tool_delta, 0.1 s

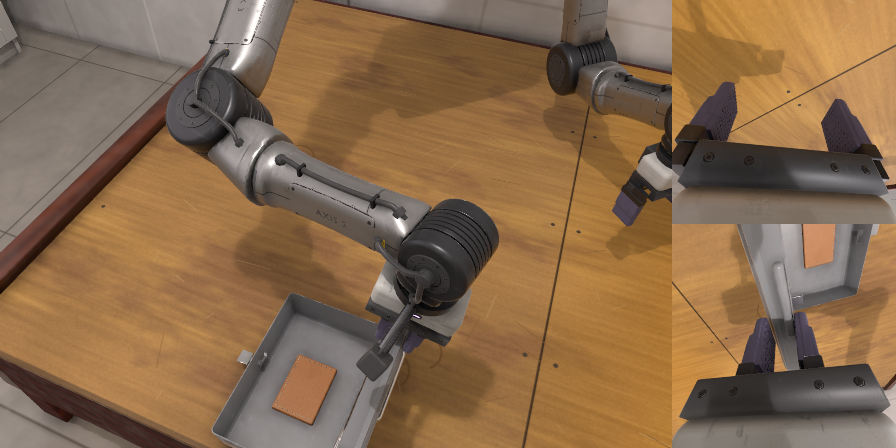R 73 570 323, -17 98 7, -90 -19 39, 25. L 514 658 602, 0 100 0, -93 0 -37, 94. Camera 803, 0 76 65, 100 0 0

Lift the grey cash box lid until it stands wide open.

R499497501498500500505 L499500500
